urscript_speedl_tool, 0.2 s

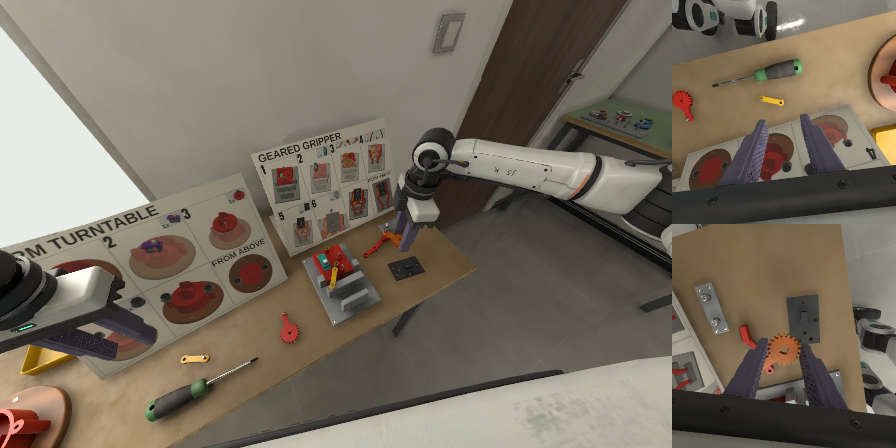R 172 469 360, 0 100 0, 6 0 -100, 44. L -335 399 95, 0 100 0, -92 0 -39, 45. Base. Head -10 49. Camera 567, 0 75 66, 100 0 0

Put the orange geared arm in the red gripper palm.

speedl(in_tool([-0.131, 0.015, 0.001, -0.01, 0.01, -1.37]), a=5) # right
rq_move(187) # right
speedl(in_tool([0.000, 0.000, 0.000, 0.00, 0.00, 0.00]), a=5) # left
rq_move(165) # left
set_base([0.000, 0.000, 0.00])
set_head([0.00, 0.00])
